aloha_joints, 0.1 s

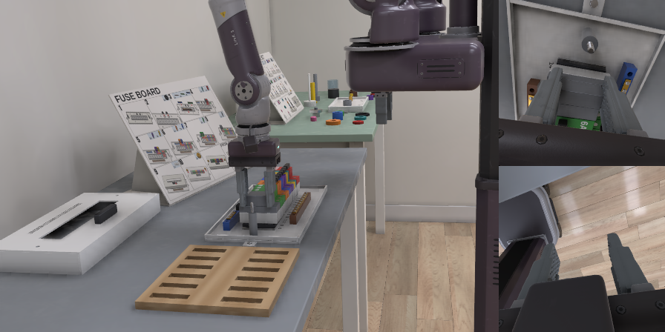R joints 62 27 44 109 -43 0 -19, 186 -425 132, 0 0 -100, 0 -100 0, 58. L joints 2 46 37 110 0 -13 -83, 312 198 68, 0 0 -100, 99 15 0, 44. Torso joints 845. Base. Camera -186 1347 427, 40 -89 -22, -92 -39 -6
[0.041, 0.802, 0.646, 1.914, -0.004, -0.223, -1.457, 0.47, 1.086, 0.475, 0.774, 1.898, -0.756, -0.004, -0.327, 0.61, 0.845, 0.000, 0.000, 0.000]

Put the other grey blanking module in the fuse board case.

[0.039, 0.811, 0.648, 1.906, -0.004, -0.225, -1.456, 0.36, 1.086, 0.475, 0.774, 1.898, -0.756, -0.004, -0.326, 0.61, 0.845, 0.000, 0.000, 0.000]
